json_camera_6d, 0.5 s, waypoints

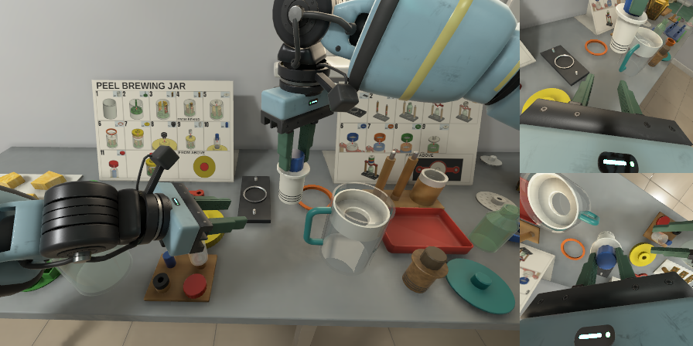R 59 -25 405, 0 79 61, -79 37 -48, 33. L -51 70 410, 71 8 70, 58 49 -65, 44. Base. Camera 470, 0 -79 -61
{"right": {"position": [0.059, -0.025, 0.405], "rotation": [0.609, 0.483, -0.629, -0.793, 0.370, -0.484], "gripper": 0.033}, "left": {"position": [-0.051, 0.070, 0.410], "rotation": [0.396, -0.866, -0.304, 0.578, 0.492, -0.650], "gripper": 0.044}, "base": [0.000, 0.000, 0.000]}

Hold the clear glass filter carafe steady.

{"right": {"position": [0.181, -0.040, 0.366], "rotation": [0.660, 0.457, -0.597, -0.752, 0.397, -0.527], "gripper": 0.000}, "left": {"position": [0.051, 0.087, 0.426], "rotation": [0.395, -0.864, -0.311, 0.579, 0.497, -0.647], "gripper": 0.044}, "base": [0.000, 0.000, 0.000]}
